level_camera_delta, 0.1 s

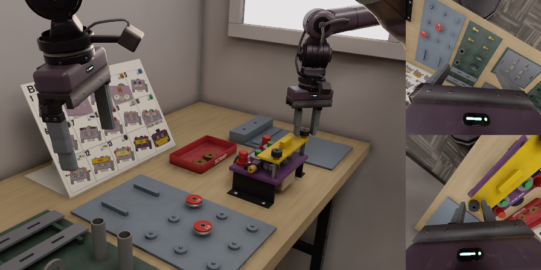R 291 407 1051, 0 100 0, -98 0 -22, 37. L -154 237 550, 11 99 9, -22 11 -97, 110. Base. Camera 541, 1 38 93, 100 -3 0

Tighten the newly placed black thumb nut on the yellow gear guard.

R500500500500482500499 L501500500500500500500
